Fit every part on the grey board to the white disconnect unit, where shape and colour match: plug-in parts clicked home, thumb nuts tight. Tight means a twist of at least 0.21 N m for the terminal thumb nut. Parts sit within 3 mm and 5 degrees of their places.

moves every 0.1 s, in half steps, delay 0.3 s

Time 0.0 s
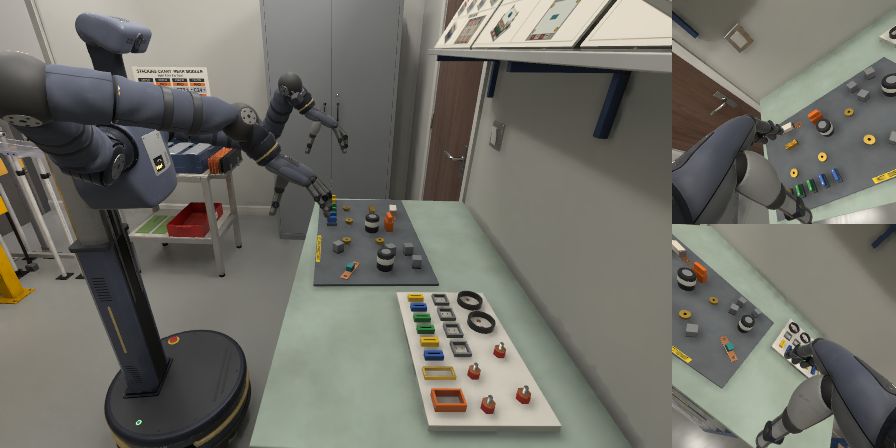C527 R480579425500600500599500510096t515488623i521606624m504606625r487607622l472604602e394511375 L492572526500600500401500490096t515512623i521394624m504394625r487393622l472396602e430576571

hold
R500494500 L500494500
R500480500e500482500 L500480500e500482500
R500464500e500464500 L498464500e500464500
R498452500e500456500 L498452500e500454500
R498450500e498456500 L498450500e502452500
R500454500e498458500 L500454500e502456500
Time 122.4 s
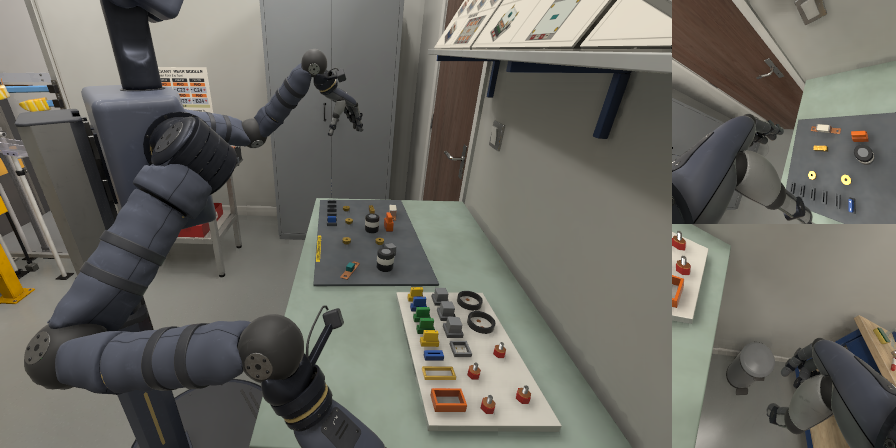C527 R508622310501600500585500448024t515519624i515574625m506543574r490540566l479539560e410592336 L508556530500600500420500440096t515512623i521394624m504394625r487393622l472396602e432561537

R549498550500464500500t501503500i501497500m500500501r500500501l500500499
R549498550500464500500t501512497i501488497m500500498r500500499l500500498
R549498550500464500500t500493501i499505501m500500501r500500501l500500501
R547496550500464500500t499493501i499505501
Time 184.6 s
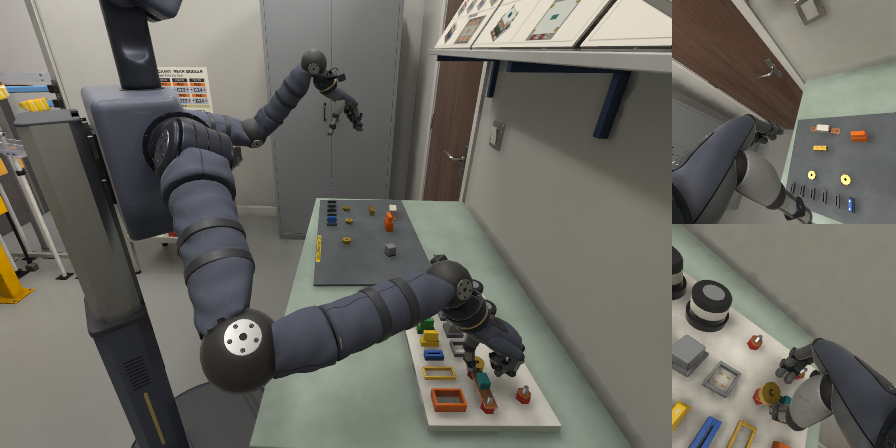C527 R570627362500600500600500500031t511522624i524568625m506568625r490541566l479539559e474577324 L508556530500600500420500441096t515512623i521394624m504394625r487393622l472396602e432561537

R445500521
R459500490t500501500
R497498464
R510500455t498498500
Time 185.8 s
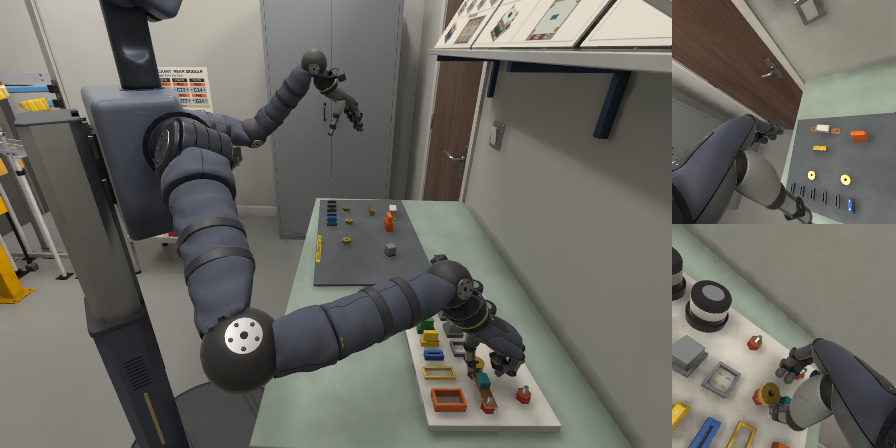C527 R570627362500600500600500500031t511522624i524568625m506567625r490541566l479539559e474577324 L508556530500600500420500440096t515512623i521394624m504394625r487393622l472396602e432561537

R447500521t504509499 L502502502
R459502490t500501500
R495498464t499499500 L495496497
R508500458t498498500 L500498498
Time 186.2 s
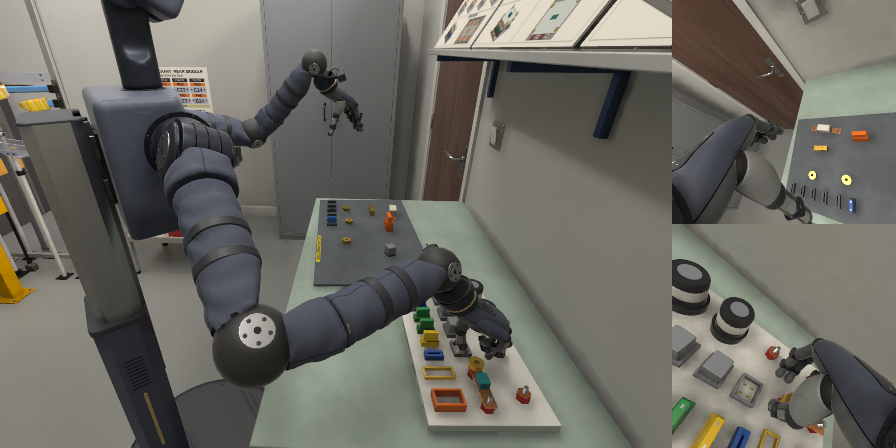C527 R567627371500600500600500500027t516526624i524568625m506569625r490541566l479539559e477577325 L508557531500600500420500440096t515512623i521394624m504394625r487393622l472396602e432561537

R508502456
R524504465m499494498
R540500476m500495498 L497498496
R524498506m500499500
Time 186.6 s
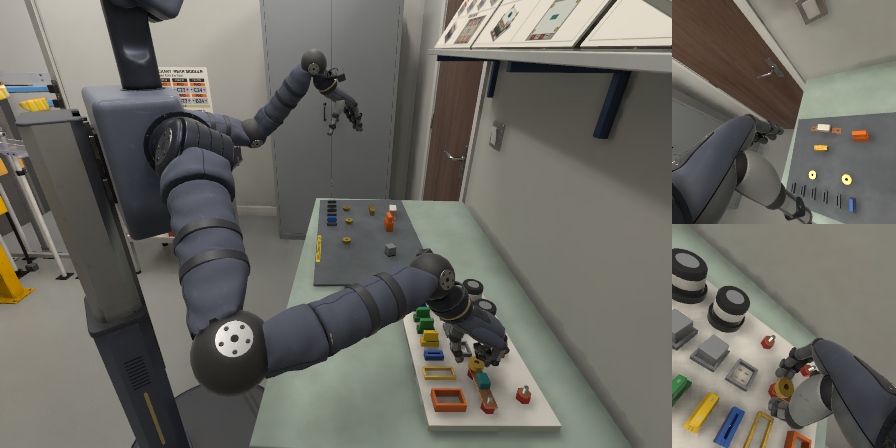C527 R565627365500600500600500501030t515526624i524569625m507573626r490541566l479539559e471578323 L508556531500600500420500440096t515512623i521394624m504394625r487393622l472396602e431561537

R500498531e513496504
R505498546t503504500m500501501 L501502504
R514498550t506505500
R481498540t507509499
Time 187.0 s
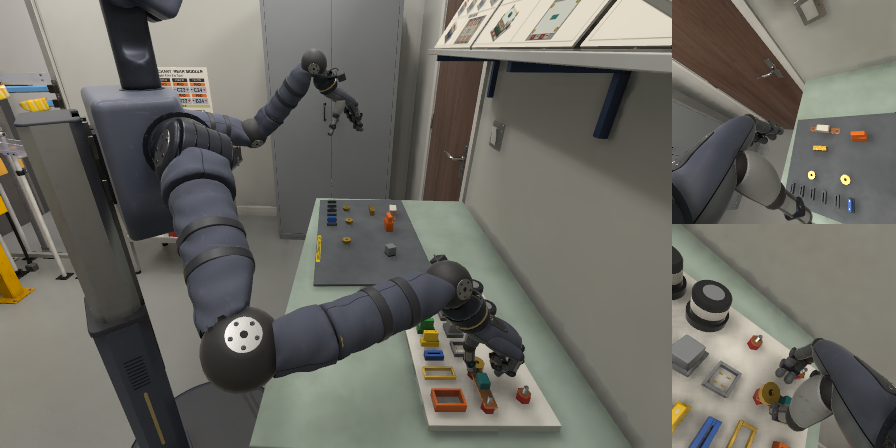C527 R569627362500600500600500500031t511522624i524568625m506568625r490541566l479539559e474576323 L508556530500600500420500440096t515512623i521394624m504394625r487393622l472396602e432561537

R445500521t504509499 L501502504
R459500488t500501500 L498498498
R497498464
R510500457t498498500
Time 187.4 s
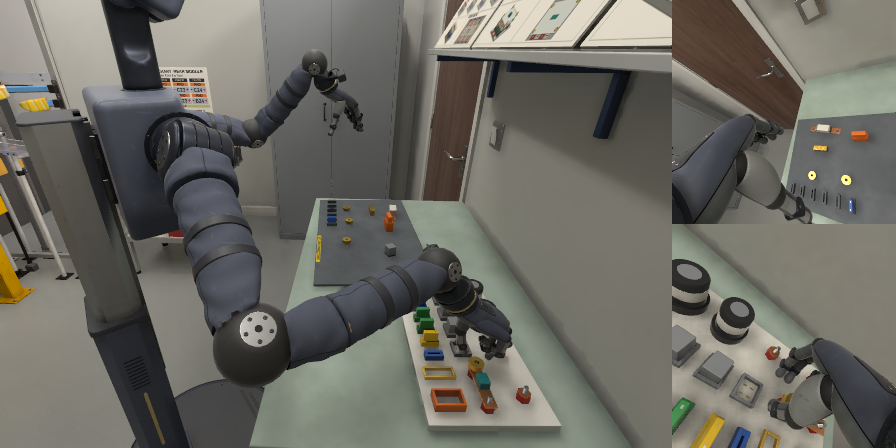C527 R567627371500600500600500500028t516526624i524568625m506568625r490540566l479539559e477576325 L508557531500600500420500440096t515512623i521394624m504394625r487393622l472396602e432561537

R508504456
R524504465m499495498
R538500478m500496499 L497498496
R524496506m500499500e527484505 L498500500
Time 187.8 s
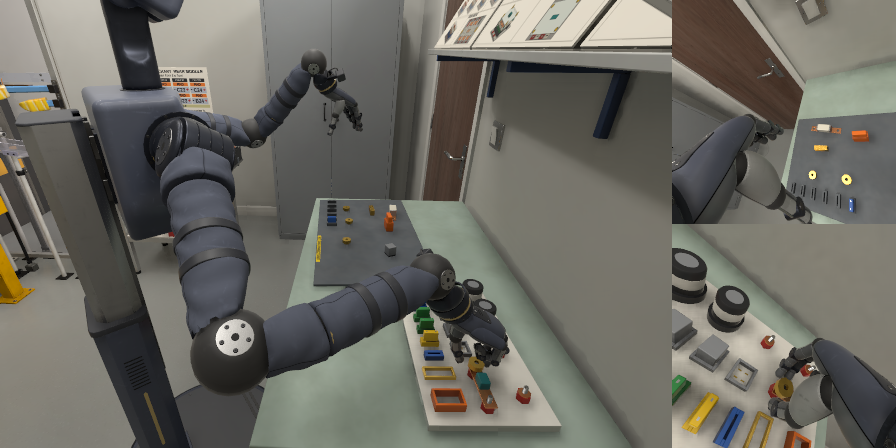C527 R565627365500600500600500501030t516526624i524569625m507572627r490541566l479539559e472577323 L508556531500600500420500440096t515512623i521394624m504394625r487393622l472396602e431561537

R500498531m500501500
R505498546t503503500m500501500
R512498553t506504500
R482498542t508509499 L501500504
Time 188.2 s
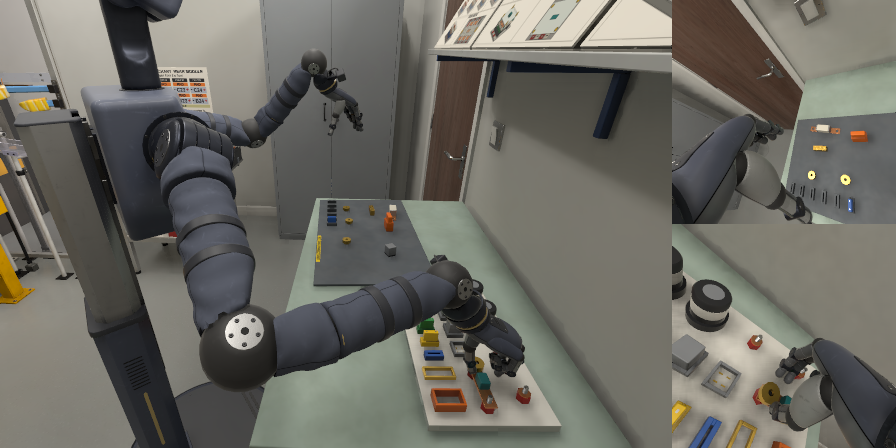C527 R570627362500600500600500500031t511522624i524568625m506568625r490541566l479539559e475575323 L508556530500600500420500440096t515512623i521394624m504394625r487393622l472396602e432561537

R445500521t504509499
R459502488t500502500
R497498464t498499500 L495496495
R510500457
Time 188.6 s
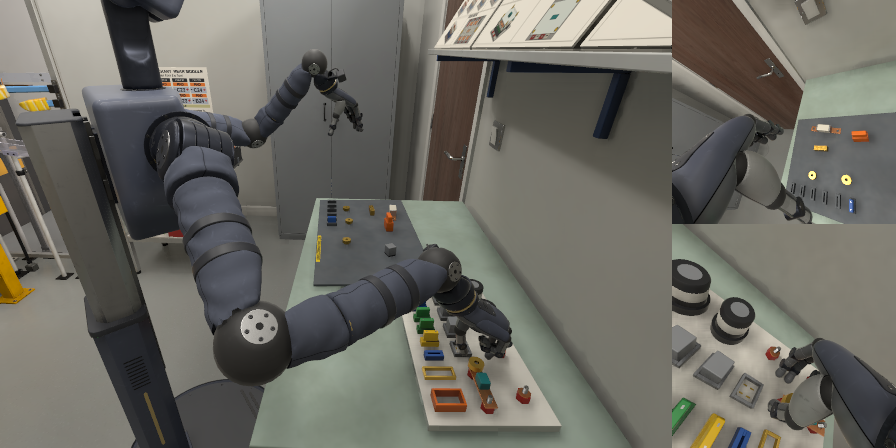C527 R567627372500600500600500501028t516525624i524568625m506568625r490541566l479539559e477576325 L508557531500600500420500440096t515512623i521394624m504394625r487393622l472396602e431561537

R508502456
R524502465m499495498
R540500476m500496499
R524498506m500499500e527486505
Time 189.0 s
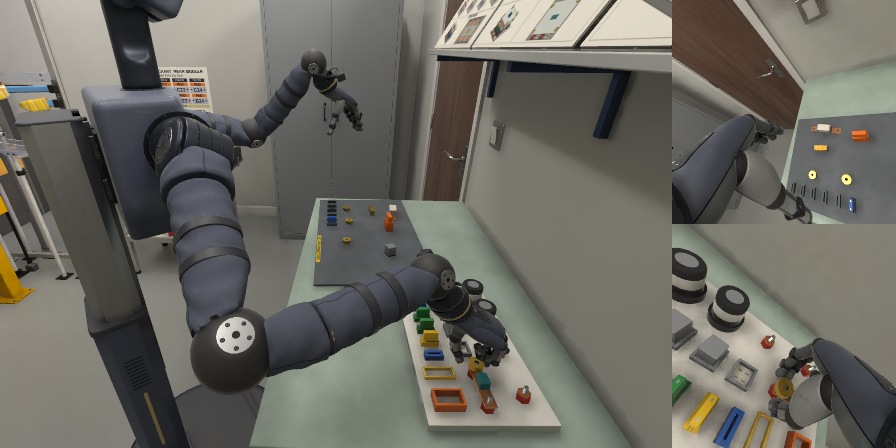C527 R565627365500600500600500501030t515525624i524569625m507573626r490540566l479539559e472576323 L508556531500600500420500440096t515512623i521394624m504394625r487393622l472396602e431561537

R498500531
R503500546m500501500
R512498553t507504500m500501500
R482496542t508509500 L501502504
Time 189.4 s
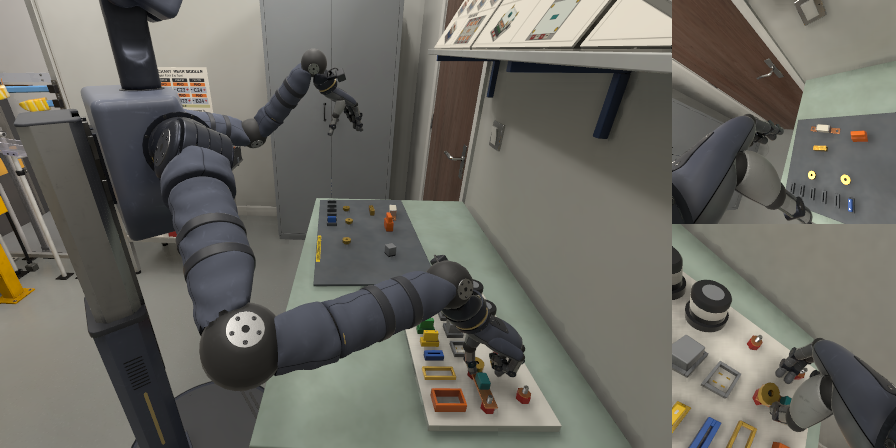C527 R570628362500600500600500500030t510522624i524568625m506568625r490541566l479539559e475574323 L508556530500600500420500440096t515512623i521394624m504394625r487393622l472396602e432561537

R445500521
R459502488t500502500
R497498464t498499500
R510500455 L500498498
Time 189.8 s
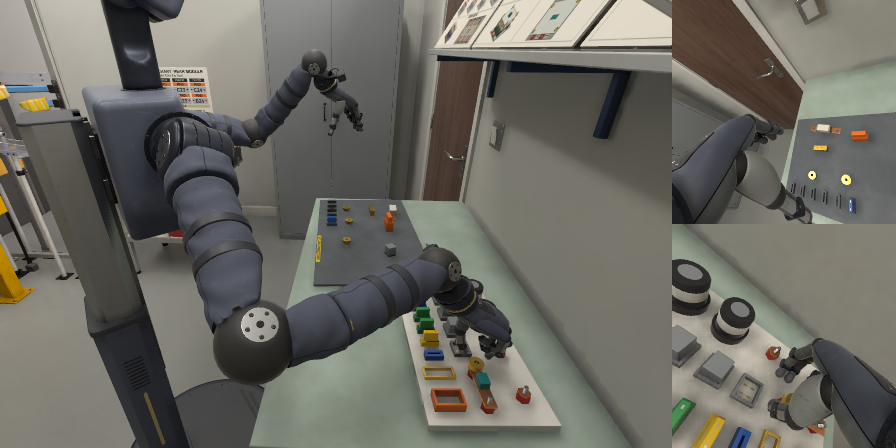C527 R567628372500600500600500500028t516525624i524568625m506569625r490541566l479539559e478575324 L508557531500600500420500440096t515512623i521394624m504394625r487393622l472396602e432561537

R508502456m499496499
R524502467m499494499
R541500480
R524498506i500499500m500499500e527486505
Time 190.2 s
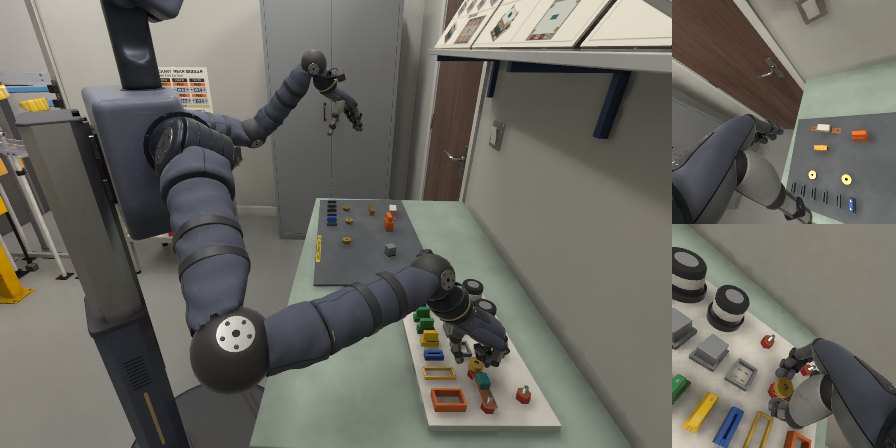C527 R565627365500600500600500501030t515526624i524569625m507572626r490541566l479539559e472576322 L508557531500600500420500440096t515512623i521394624m504394625r487393622l472396602e431561537

R495498525m500501500
R484498522
R485498509500494500500t504505499
R491498504500466500500t504505499 L498500502
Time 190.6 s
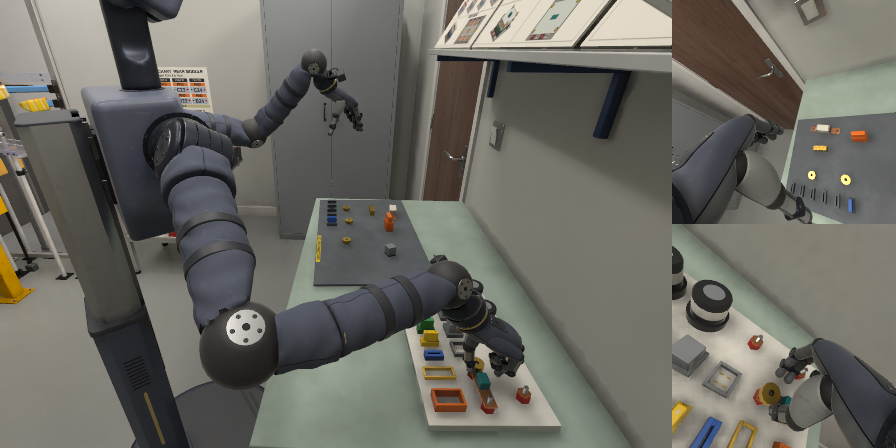C527 R569628363500600500600500500032t511521625i524568625m506568625r490541566l479539559e475573322 L508556530500600500420500440096t515512623i521394624m504394625r487393622l472396602e432561537

R494500499500438500500t503504500 L500500500
R499500496500428500500t500501500
R502500498500430500500t499499500
R502498502502454500500 L500500500
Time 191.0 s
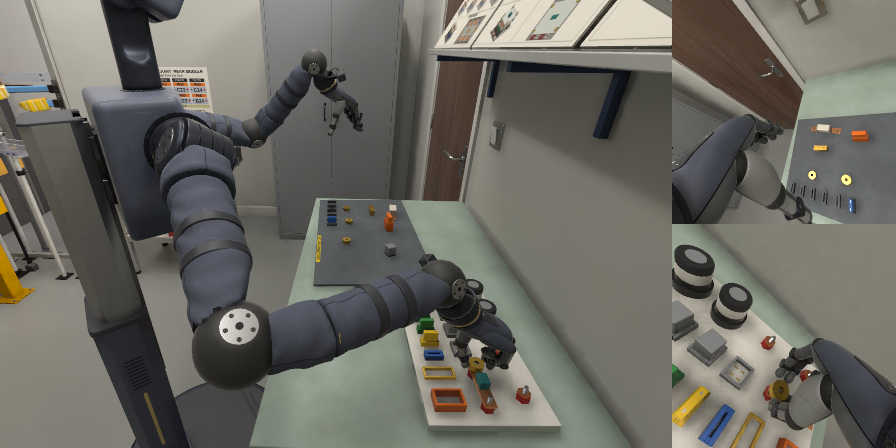C527 R567627365500600500598500518028t516526624i524568625m506569625r490541566l479539559e473573321 L508556531500600500420500440096t515512623i521394624m504394625r487393622l472396602e432561537

R500498502502482500500t499499500
hold
hold
hold
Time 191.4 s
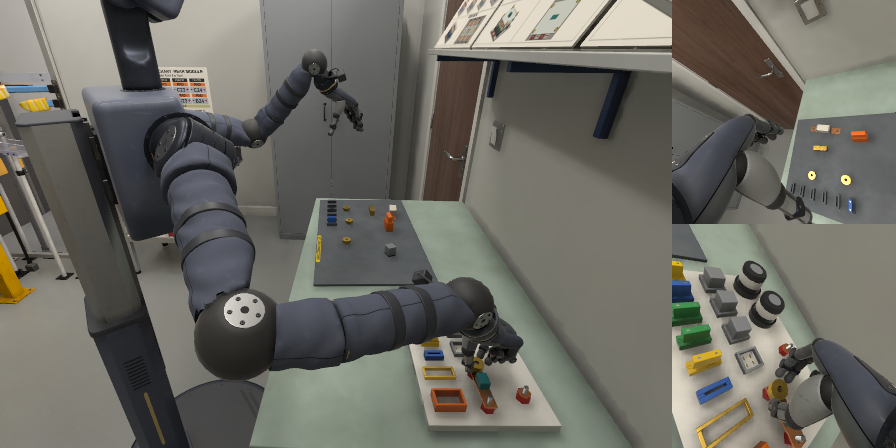C527 R567627364500600500583500556028t515525624i524568625m506569625r490540566l479539559e476566319 L508556530500600500420500440096t515512623i521394624m504394625r487393622l472396602e432561537

hold
Rt500504500i500496500m500495500
R500500500
Rt500504500i500495500m500495500
Rt500499500i500495500m500495500
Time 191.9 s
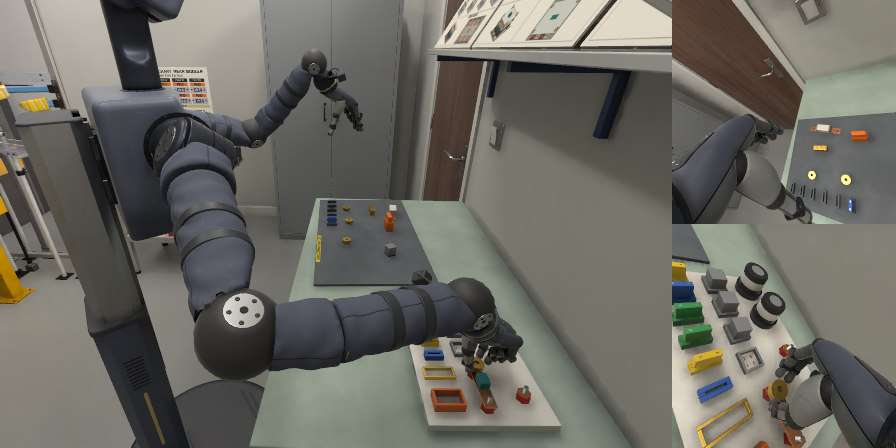C527 R567627364500600500583500556028t515525624i524568625m506569625r490541566l479539559e476567319 L508556530500600500420500440096t515512623i521394624m504394625r487393622l472396602e432561537

Rt500501500i500499500m500499500
Rt501513497i499495498m500495498r500500499
Rt503527491i498490496m500490495r500500497l500500497
Rt504536485i497484494m499485492l501500497
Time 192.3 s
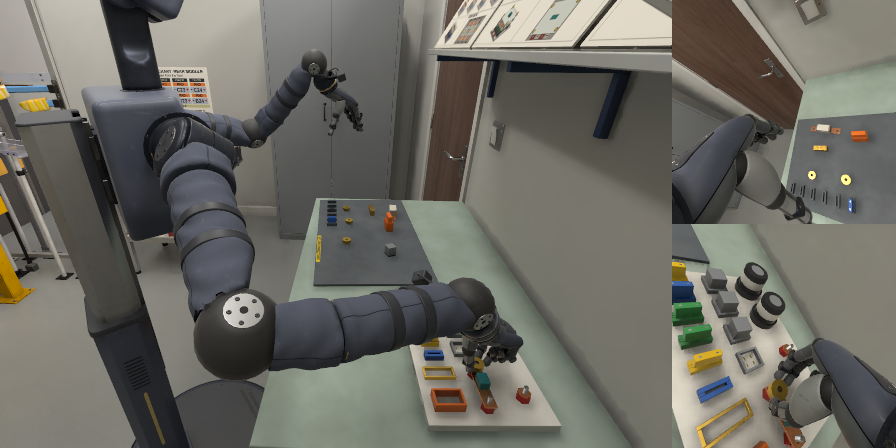C527 R567627364500600501583500556022t515526624i524564626m506563626r490540566l479539559e476567319 L508556530500600500420500440096t515512623i521394624m504394625r487393622l472396602e432561537

R500500500500504500500t504533486r500500497
R500500500500514500500t504533486i497483494m499484493r500500497l501501498
R502500500500522500500l500500498
R502500500500528500500r500500497l500500498
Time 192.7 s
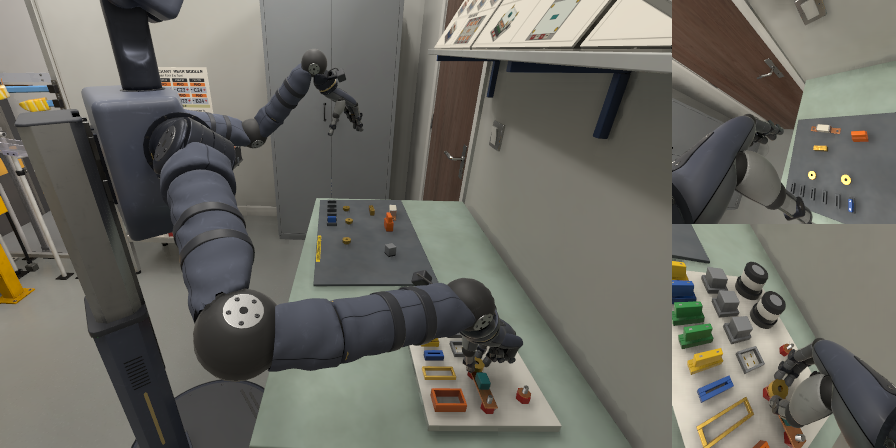C527 R567627364500600500583500556018t515529624i524563625m506563625r490540563l479539557e476567319 L508556530500600500420500440096t515512623i521394624m504394625r487393622l472396602e432561537

R502500500498530500500i498484494r500500497l500500498
R502500500498524500500
R500500500500520500500r500501497l500501498
R500500500500520500500
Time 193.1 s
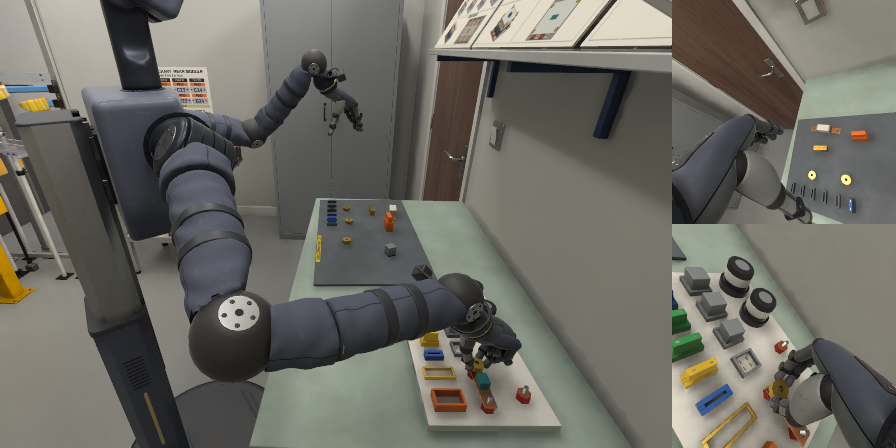C527 R567627364500600501591500541018t514529624i523563625m505562625r490540560l479540554e474567319 L508556530500600500420500440096t515512623i521394624m504394625r487393622l472396602e432561537

R502500500500518500500
R502500500500518500500t507533486r499501499l500501499e502500502
R500500500500518500500
R502500500500518500500
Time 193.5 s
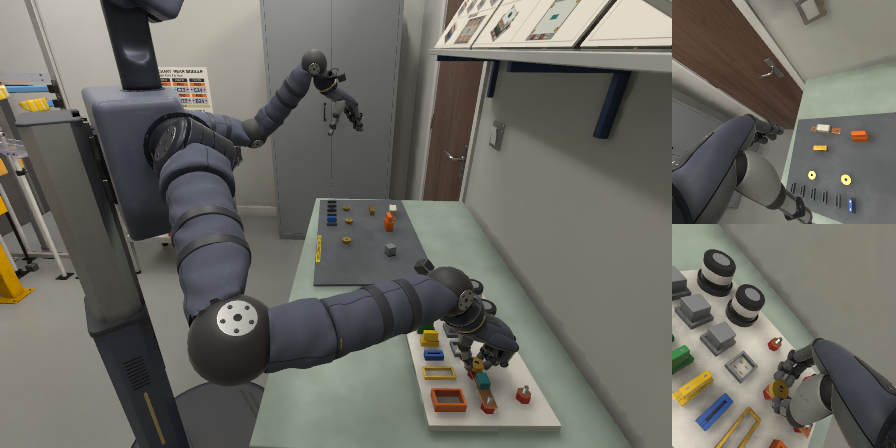C527 R567627364500600500597500525017t512530624i524562625m505562625r490541557l479541552e474569320 L508556530500600500420500440096t515512623i521394624m504394625r487393622l472396602e432561537

R502500500500520500500i497484494r500501499
R500500500498520500500
R500500500498518500500t510533486r500501499
R502500500500518500500
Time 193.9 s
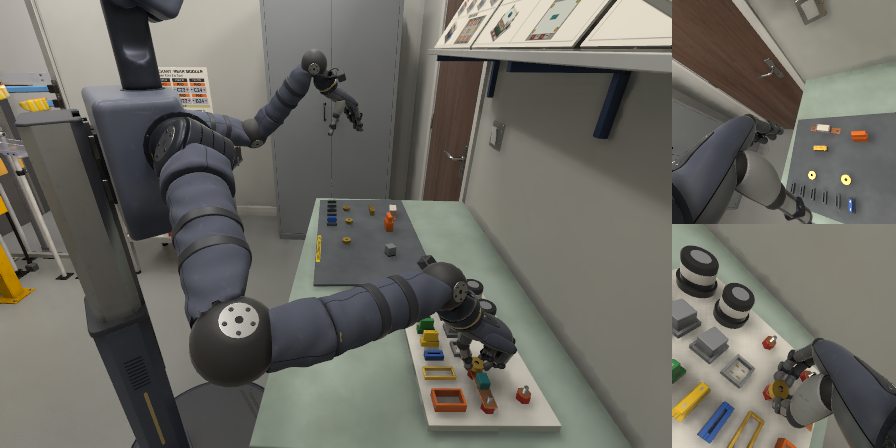C527 R567627364500600500599500513017t511530624i524562625m505562625r490542557l478542551e474570320 L508556530500600500420500440096t515512623i521394624m504394625r487393622l472396602e432561537

R500500500500518500500
R500500500500518500500
R502500500500520500500
R500498500500520500500t512533486i497484494
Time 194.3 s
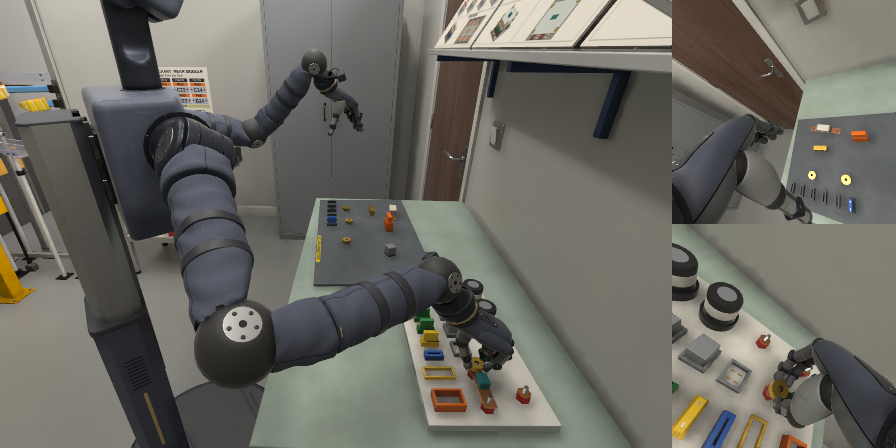C527 R567627364500600500600500499017t511530624i524562625m505561625r490543556l478542551e474572321 L508556530500600500420500440096t515512623i521394624m504394625r487393622l472396602e432561537

R500498500500518500500
R502500500500518500500e509500504
R500498500500520500500t513534485i496484494
R500498502500520500500
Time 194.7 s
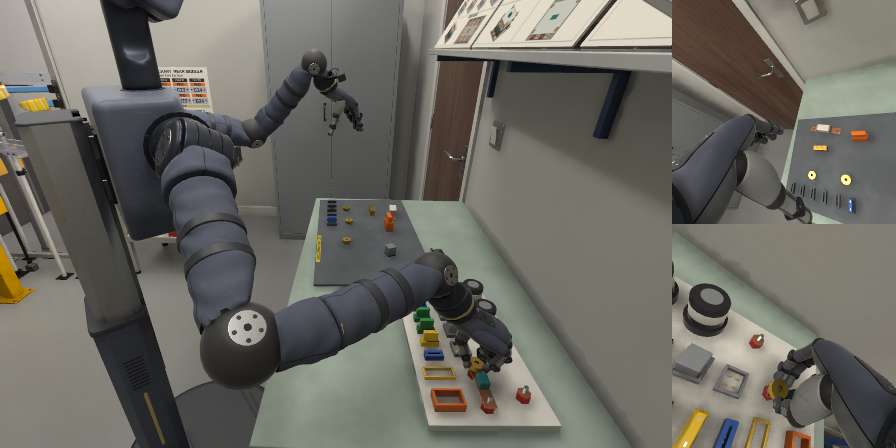C527 R567627364500600500599500485016t511530624i525562625m505561625r490543556l478542551e475574322 L508556530500600500420500440096t515512623i521394624m504394625r487393622l472396602e432561537

R502500502500520500500
R500498502500518500500
R500498500500518500500
R500500502500520500500t515534485
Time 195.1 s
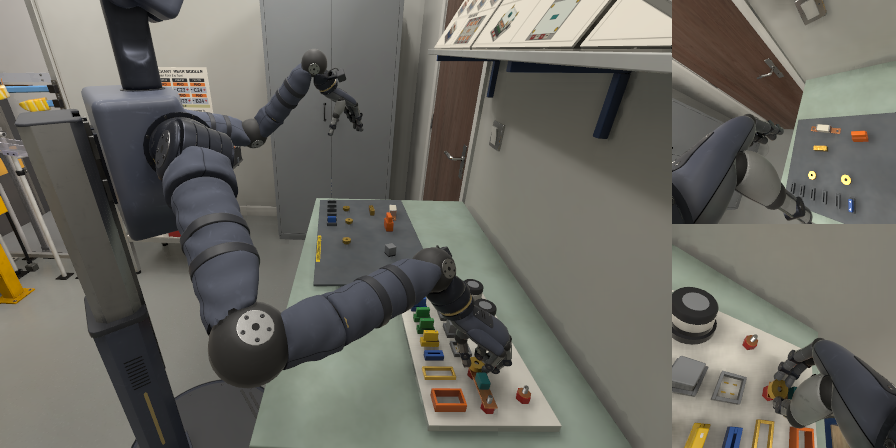C527 R567627364500600500596500471017t511530624i523562625m505561625r490543556l478542551e477575324 L508556530500600500420500440096t515512623i521394624m504394625r487393622l472396602e432561537

R500498502500520500500
R500498502500520500500
R500498502500516500500
hold
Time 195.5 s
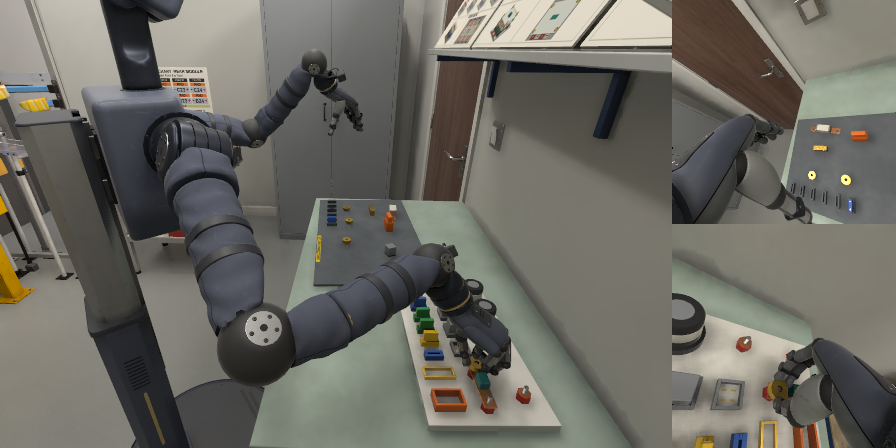C527 R567627364500600500591500458017t510530624i523562625m505561625r490543556l478542551e478577326 L508556530500600500420500440096t515512623i521394624m504394625r487393622l472396602e432561537

Rt518534484i497483493
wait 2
R500500502500496500500t511520494i499490497m500491496
R500500502500492500500t501502500i500499500m500499500
R500500502500490502500t500499500i500501500m500501500
